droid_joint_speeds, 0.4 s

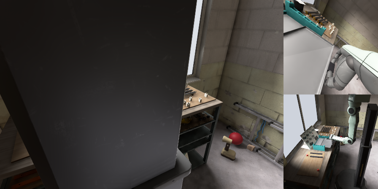R joints 25 -7 90 -38 -72 78, 385 -265 65, 0 -3 -100, -7 -100 3, 16, tips 22 31 129, 23 79 130, 8 54 76, -14 52 68. Torso joints 821. Base. Camera -314 50 633, 81 -39 -44, -44 -90 -1

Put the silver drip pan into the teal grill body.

[-0.11, 0.21, -0.23, -0.02, -0.05, 0.10, 0.99, 0.000, 0.000, 0.000, 0.000, 0.000, 0.000, 0.000, 0.000, 0.000, 0.000, 0.000, 0.000, 0.000, 0.000, 0.000, 0.000]
